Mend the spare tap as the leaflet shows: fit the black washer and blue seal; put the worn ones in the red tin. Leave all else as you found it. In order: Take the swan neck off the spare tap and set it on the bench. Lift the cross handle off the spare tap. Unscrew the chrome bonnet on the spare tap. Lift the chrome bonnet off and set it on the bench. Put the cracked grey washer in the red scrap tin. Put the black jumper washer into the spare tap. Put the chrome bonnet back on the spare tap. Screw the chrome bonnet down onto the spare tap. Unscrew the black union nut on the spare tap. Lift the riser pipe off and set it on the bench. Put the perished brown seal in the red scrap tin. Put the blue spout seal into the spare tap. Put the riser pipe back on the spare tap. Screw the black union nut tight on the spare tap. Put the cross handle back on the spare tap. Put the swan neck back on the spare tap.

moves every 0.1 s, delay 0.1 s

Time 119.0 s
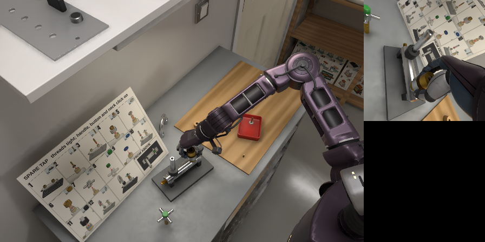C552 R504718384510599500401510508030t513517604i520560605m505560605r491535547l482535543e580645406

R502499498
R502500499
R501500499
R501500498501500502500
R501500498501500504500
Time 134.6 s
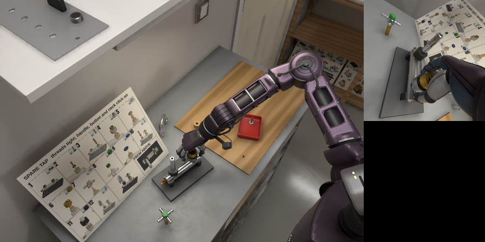C552 R504720383500600501402501478044t512511605i520568606m505568605r492534556l482533549e584645407

R500499499500502499500t500506500i500494500m500494500e501503501
R500499499500504499500t500512500i500487500m500488500e502505502
R500499499500504500500t500512500m500488500e503504502
R500499499500506500500t501504499i499498499m500499499e503507503
R501501499500518499500t501515496i498494497m500495497r500500498l500500499e503515505
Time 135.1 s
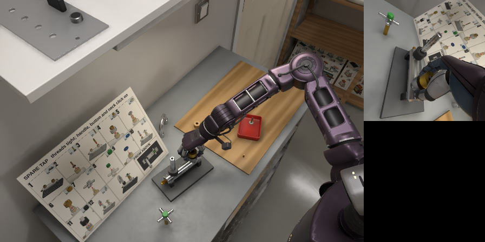C552 R504720383501600500402501482031t512516605i521560606m505561606r492534556l482533550e584647408

R501501499501531500500t503526492i498489496m499490495l500500498e501521506
R500499499501539501500t504528490i498486496m499486495r500500497
R500499499500547501500t503528490i498484496m499484495l501500498
R499499499500554500500i498483496r500500498l501500498e466497487
R499499499501556500500m500485495r500500498e455480476
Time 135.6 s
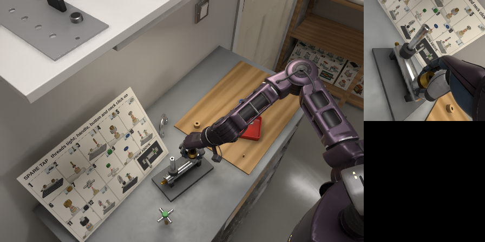C552 R505720384501600500408501538029t513519604i520561605m505561605r492533553l482533548e581654409

R500499499501557500500i498484496r500500498l500500498e450466464
R501499499501557499500e450462454
R501499500501557499500r500500498l500500498e453466448
R501499500501557499500e459474448
R501499500501551500500e468487457
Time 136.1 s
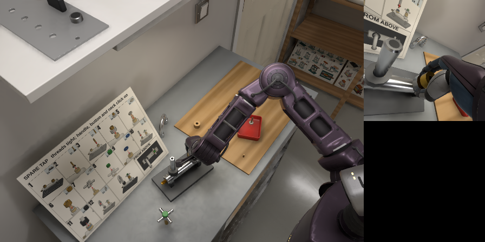C552 R505720384501600499486501599029t512519604i520560605m505560605r492533550l482533545e557639389

R501499499501531500500i498485496r500501498l500501499
R501499499500511500500
hold
hold
R501499499500498500500t502521494i499490497m500490497r500501500
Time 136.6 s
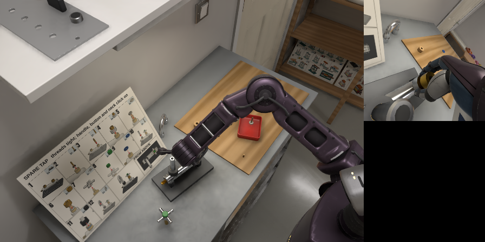C552 R505720383501600499534501594029t512518604i520559605m505560605r492534548l482534543e548637378

R501499499500493500500t501506499i500497499m500497499r500501500
R501499499500478500500t500499500i500501500m500501500r500499500e509490503
R501499499500462500500t499497500i500503500m500503500r500499500
R501499499500454500500t499495500i500505500m500505500e525496526
R501500499500453500500t499493500i499508500m500508500r500500502l500498502e531507537
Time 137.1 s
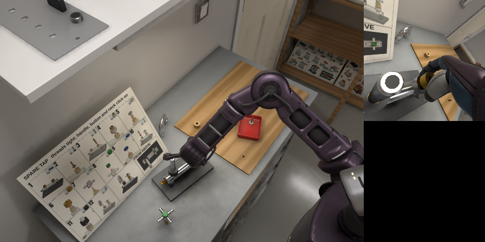C552 R505720384501600499504501600033t513516605i520561605m505562605r492534548l482534543e552633380

R500500499499452501500t500495500i499505500m500504500r500500504l500499504e535512539
R500500498499452500500t501498500e541523543
R501499499500452500500l500500502e545530542
R501500500500452501500t501501500r500500502l500500501e544527534
R500500500499453501500t500501500l500500501e539518524
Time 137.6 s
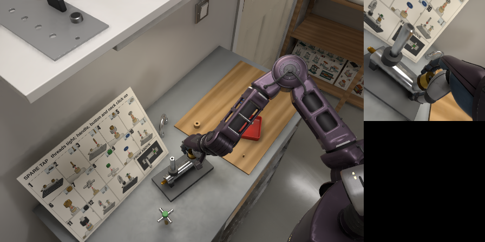C552 R505720384502600500426502567045t512510605i519568605m505568605r492534552l482533547e571642401

R500500499499454500500r500500502l500500501e531515517
R500500498500459500500l500500501
R500499499499463501500r500500502l500500501
R499499499499470501500l501500502
R499498500500483501500
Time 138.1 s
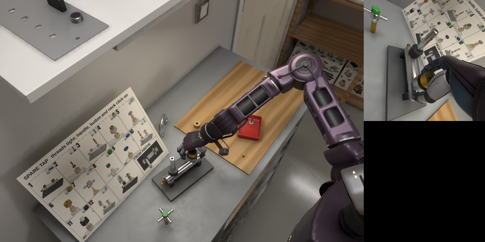C552 R505720383502600501400502494044t513511605i519568605m505568605r492534554l482533548e584647408

R499499499
R500500499500499500500
hold
hold
R500499499500501500500t500507500i500493500m500493500e502503501
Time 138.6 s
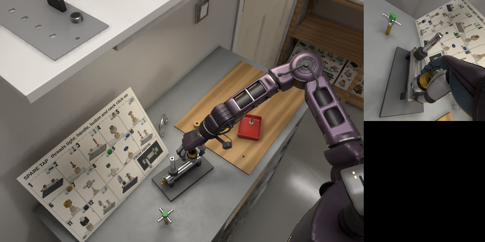C552 R504720383501600500402501479044t513511605i519568605m505568605r492534555l483533550e584646408

R500499499500503500500t500512500i500488500m500488500e503505502
R500500498500504500500t500512500i500488500m500488500e502505502
R500500498500506500500t500503499i500499499m500499499e503506503
R501501498500518499500t502514496i499496498m500496497r499500498l500500498e503515505
R501501499501532499500t503525492i499490497m500491495e499522505
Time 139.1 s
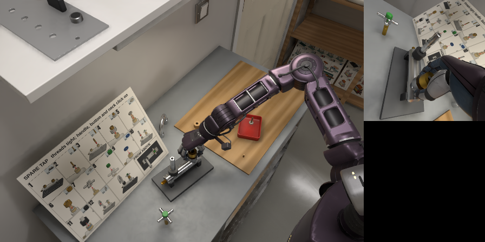C552 R504720383501600500401501484031t512517605i520561606m505560606r492534555l483533550e585649409

R500499500501542500500t505527491i499487497m500487495r500500497l500500498
R499499499501549501500t504527491i498484496m500485495l500500498
R499499498500555501500i497483496r500500498e465493486
R499499498500557500500t503528490r500500498l501500498e453473473
R499500498501557499500i498485496r500500498e448461461
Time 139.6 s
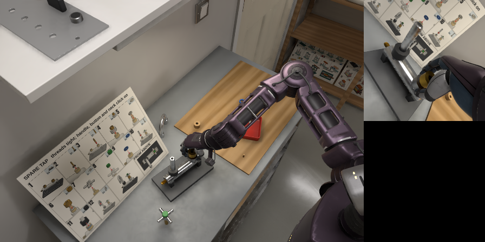C552 R505720384501600499419501558029t512519604i520561605m505560604r492533552l482533547e577654407

R500500499501556499500e449461452
R501499500501557499500t505529490r500500498l500500498e454466447
R501499500501558500500e460477449
R501499500501551500500e468489457
R500499500501529500500
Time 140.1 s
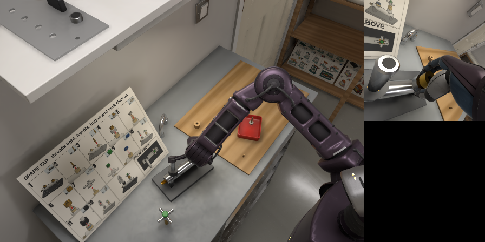C552 R506720384501600499509501600028t512519604i521560605m505560604r492533549l482533544e553637383

Rm500487496r500501499l500501499
R501499500500501500500
hold
Rt503520494i498490498m500491497
R500499500500498500500t500505499i500498499m500498499
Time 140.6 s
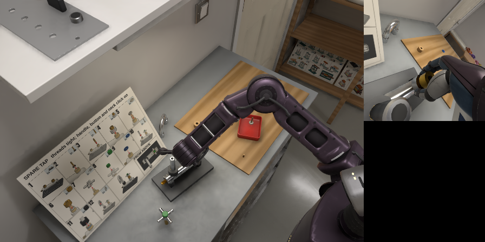C552 R506720383500600499535501594029t512519604i521560605m505560605r492534548l482534543e548636377

R500500500500491500500t500498500i500501500m500501500
R500500499500474500500t500497500i500504500m500504500
R500500499500460500500t500493500i500507500m500507500r500500501l500499501
R501500499500453500500t500493500i500507500m500509500r500500503l500499503e526497527
R501500499500452500500t500495500i499503500m500504500e532505536
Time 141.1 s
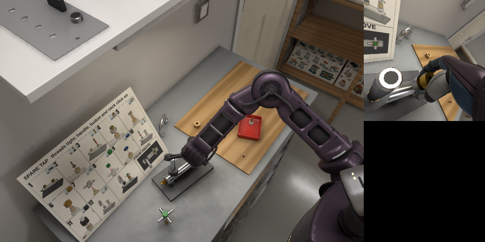C552 R505720384501600499501501600038t512514605i521564605m505564605r492534548l482534543e552633380

R501499499499453500500t500499500r500500505l500500505e537513540
R500500498499453500500t500501500l500500503e542526544
R500499499500452501500r500500504l500500503e544530541
R500499500500453501500t500501500e543526533
R501500499499453500500e537520523
